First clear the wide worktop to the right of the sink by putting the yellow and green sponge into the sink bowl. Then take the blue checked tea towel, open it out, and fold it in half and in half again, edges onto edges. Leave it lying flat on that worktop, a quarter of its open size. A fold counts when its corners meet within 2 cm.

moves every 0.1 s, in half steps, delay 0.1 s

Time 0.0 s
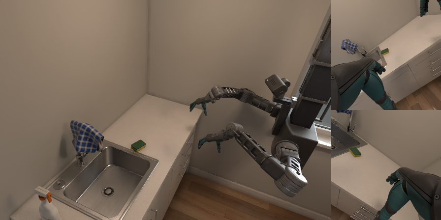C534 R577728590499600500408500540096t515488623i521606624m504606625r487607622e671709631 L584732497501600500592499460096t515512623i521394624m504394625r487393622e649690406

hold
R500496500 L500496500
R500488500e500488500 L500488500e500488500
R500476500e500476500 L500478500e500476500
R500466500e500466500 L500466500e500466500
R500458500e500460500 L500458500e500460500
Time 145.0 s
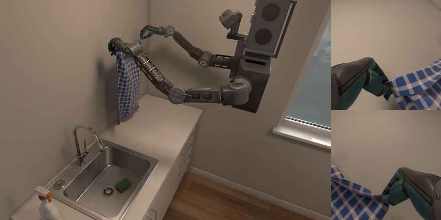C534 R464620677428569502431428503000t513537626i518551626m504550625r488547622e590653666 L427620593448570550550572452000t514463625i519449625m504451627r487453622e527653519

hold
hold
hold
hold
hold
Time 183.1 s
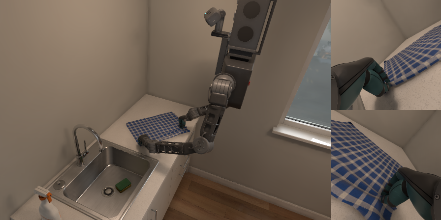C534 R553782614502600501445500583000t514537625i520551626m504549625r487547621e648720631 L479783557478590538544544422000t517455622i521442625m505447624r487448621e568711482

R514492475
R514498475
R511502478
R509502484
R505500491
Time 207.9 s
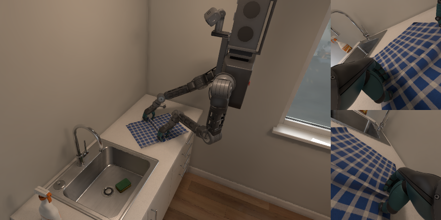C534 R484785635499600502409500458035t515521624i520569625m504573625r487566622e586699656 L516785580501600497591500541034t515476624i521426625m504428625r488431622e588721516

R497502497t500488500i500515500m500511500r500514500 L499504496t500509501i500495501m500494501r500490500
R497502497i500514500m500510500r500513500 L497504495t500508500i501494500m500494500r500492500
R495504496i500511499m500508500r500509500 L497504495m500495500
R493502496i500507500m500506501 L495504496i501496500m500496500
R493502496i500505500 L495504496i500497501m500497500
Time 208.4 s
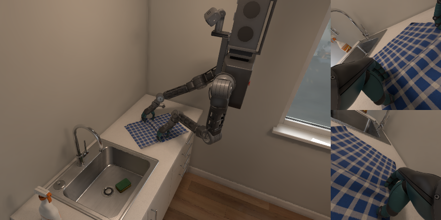C534 R483784635501600503409502458060t515509625i521585625m504584625r487584622e584697654 L515785580502600498591499541049t515485625i521422625m504422625r488421622e587721516

R492502498 L495504494m500497500
R491502495i500501500 L495504494
R491502495i500499500 L495504494i500498500m500501500
R493502496 L495504494
R495502496i500498500 Lm500502500
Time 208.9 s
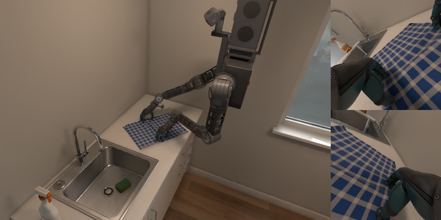C534 R480784633501600503409502458064t515508624i521589625m504587625r487586622e581696651 L514785579502600498591499541051t515486624i521421626m504418625r488421622e587721515

R497502497i500498500m500501500 L497502497
R497502497i500498500
L499504497
Rm500501501
hold
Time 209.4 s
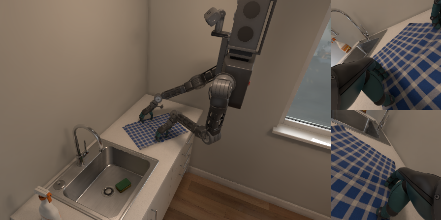C534 R479784633501600503409502458062t515508624i521585625m504586625r487586622e579695649 L513785579502600498591499541051t515486624i521420625m504420625r488421622e586721515

Li500499500
Rm500501501
R502498501t500505500i500495500m500496500r500495500 L501500498t500494500i500505500m500506500r500505500
R502480501m500495500 L493480496t500495500i500502500m500501500e478500485
R502462501t500505500i500495500m500495500r500495500 L482460492501498498500t501485498i500508499m500504499r500505500e451498470
R501462503500498500500t500503500i500498500m500499500r500495500 L450460485500496500500t501477495i500513498m500506499r500504500e423492465
R507476504500496500500t501511499i500494499m500497499r500495500 L426476475498494499500t499498500i500504500m500504500r500505500e419488477
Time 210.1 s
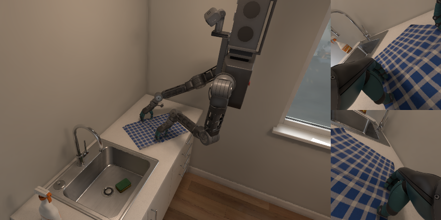C534 R479780633501600503409502458053t515513624i521580625m504581625r487581622e581696653 L511781578503600498591499541040t516479624i521424625m504423625r488425622e581721512

R511488504498496499500t500503500i500498500m500498500r500495500 L411490468498492499500t499505502i500501501m500503501e433488494
R511492504497496501500t500498500i500501500m500499500r500502500 L411498470500492500500t500505502m500499501e448490505
R511494504499494502500 L411502470500492500500t501490498i500506499m500502499
R511494504499494502500 L415504469499492502500t500497500i500502500m500502500
R510494503 L432516477499494502500t499505501i500499500m500503500
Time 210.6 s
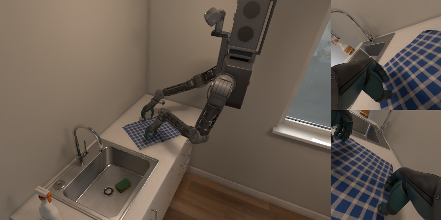C534 R482776634500600502411501455048t515516624i521579625m504579625r487578622e585697659 L489778570503600497588499547026t515471624i521432625m504428625r488430622e564718510

R507498504498498499500 L455526484500496500500
R506500502 L479526493m500501500
L494522498499498502500
hold
R500500500 L500504500
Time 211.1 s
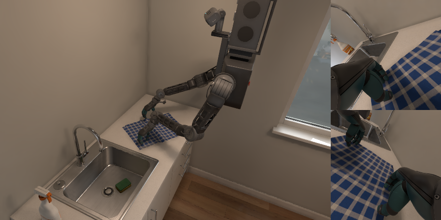C534 R484775634500600501412501453050t515515624i521579625m504579625r487579622e587697661 L478784566502600496586500551030t514476625i521431625m504431625r488430622e559717514

hold
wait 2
L500502500
hold
L500504500
L500504500
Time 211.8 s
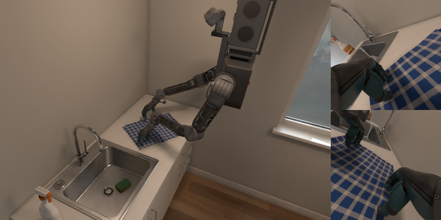C534 R483775634500600501412501453050t515515624i521579625m504579625r487579622e587697661 L478784566502600496586500551030t514476625i521431625m504431625r488430622e559717514

L500504500
L500504500
hold
L502504501t501500500
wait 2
Lt501494500i500504500m500504500r500505500
hold
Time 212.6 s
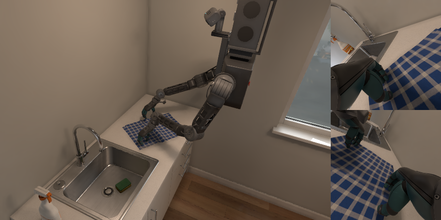C534 R483775634500600501412501453050t515515624i521579625m504579625r487579622e587697661 L478785566502600496586500551030t514476624i521431625m504431625r488430622e559717514

Lm500505500r500506500
Lt500495500i500504500m500505500r500506500
L501504498t500495500i500504500m500505500r500505500
Lt500494499i500504500m500505500r500506500
L501502498t500493499i500505500m500505500r500506500
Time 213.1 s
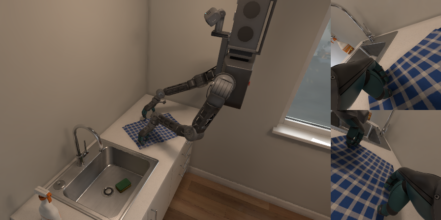C534 R483775634500600501412501453050t515515624i521579625m504579625r487579622e587697661 L478785566502600497586500551017t515470625i521436625m504439625r488440622e559717514

Li500505500m500505500r500506500
L503504499t500496500i500505500m500505500r500506500
Lt500496500i500506500m500505500r500506500
Lt500496500i500506500m500505500r500506499
Lt500495500i500506500m500505500r500505499
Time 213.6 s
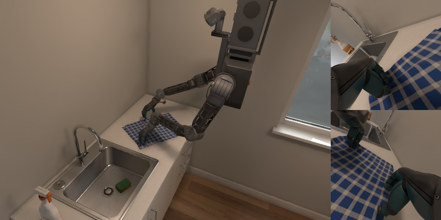C534 R483775634500600501412501453050t515515624i521579625m504579625r487579622e587697661 L478785566502600496586500551005t515464624i521442626m504445626r488448622e559717514

Lt500495500i500507500m500506500
Lt500494500i500507499
Lt501492499i500507498m500505499
L502504501t501491497i500506498m500504498
Lt502482493i499511496m500507496
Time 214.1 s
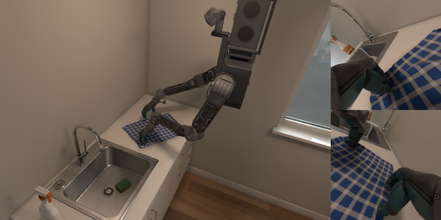C534 R483775634500600501412501453050t515515624i521579625m504579625r487579622e587697661 L478785566502600496586500551000t515461626i522448626m504450627r488453621e559717514

Lt503475490i498515494m501509495
Lt503474489i498516493m501509495
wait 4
L502502501
L502496501
L503486499
L502478494
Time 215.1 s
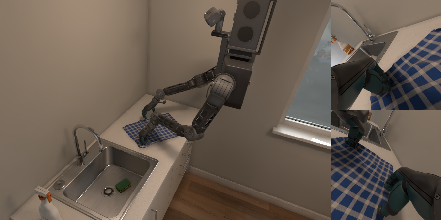C534 R483775634500600501412501453050t515515624i521579625m504579625r487579622e587697661 L478784566502600496586500551000t515460625i523449626m503451626r488453621e559717514

L504480487
L507488485
L507496485
L505500491
L501500496
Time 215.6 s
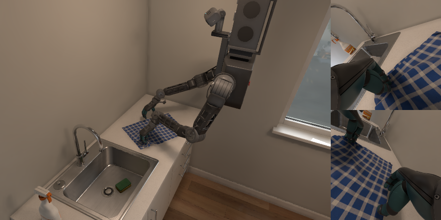C534 R484775634500600501412501453050t515515624i521579625m504579625r487579622e587697661 L480781564502600497586500551000t515460625i523449626m503451626r488453621e561717510

hold
hold
L501508498501500498500
L501516496
L502518494503502499500
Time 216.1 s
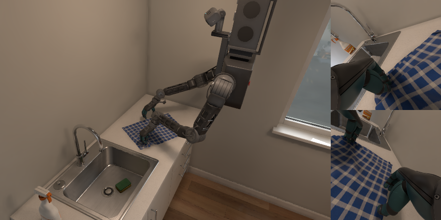C534 R483775634500600501412501453050t515515624i521579625m504579625r487579622e587697661 L480782563503600497586499551000t515460625i523449626m503451626r488453621e561717510

L503516497503502499500
L501510496
hold
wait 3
Li497515494
Lt502485494i498507497m501501498r499494501
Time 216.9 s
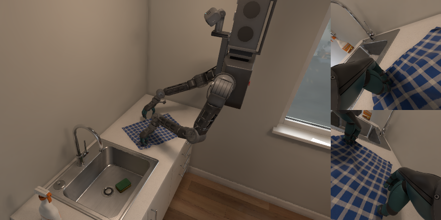C534 R483775634500600501412501453050t515515624i521579625m504579625r487579622e587697661 L480784562503600498587498550000t515460625i523449626m503451626r488453621e561717510

L499500497t500503498i499490501m501489499r499486501
L495500494t500515499i500483500m501484500r500482501
Lt501516499i499480500m500480500r500481500
L495500496i499484498m500488500r501489499
Li499491498
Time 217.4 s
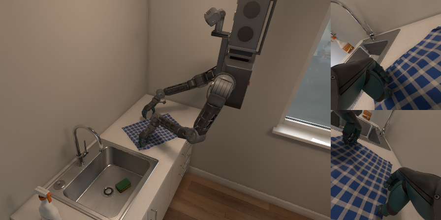C534 R483775634500600501412501453050t515515624i521579625m504579625r487579622e587697661 L480784561503600498587498550030t515476624i521431626m504431625r487431622e561717509

L495500496t500501500i500498499
L497500497t500500501i500501500r500499500
L495500496
L497502497
L497502497
